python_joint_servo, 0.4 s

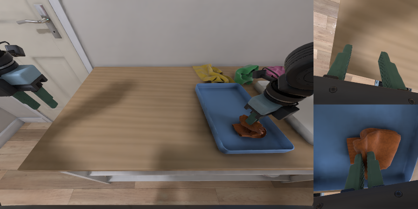R joints 135 67 -89 125 92 -101 40, 441 -333 832, 4 -14 -99, 29 -95 14, 7. L joints 152 69 -99 113 104 -100 49, 461 361 892, 0 0 -100, 8 -100 0, 45. Torso joints 245. Base. Head 0 49. Camera 241 0 1141, 66 0 -75, 0 -100 0
right.servo_j([2.363, 1.177, -1.552, 2.180, 1.603, -1.760, 0.700])
right.gripper.move(0.007)
left.servo_j([2.656, 1.205, -1.730, 1.975, 1.818, -1.742, 0.863])
left.gripper.move(0.045)
torso.move(0.245)
base.move(0.000, 0.000, 0.000)
head.move(0.000, 0.849)

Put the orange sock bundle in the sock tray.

right.servo_j([2.347, 1.089, -1.592, 2.250, 1.502, -1.826, 0.863])
right.gripper.move(0.008)
head.move(-0.001, 0.848)
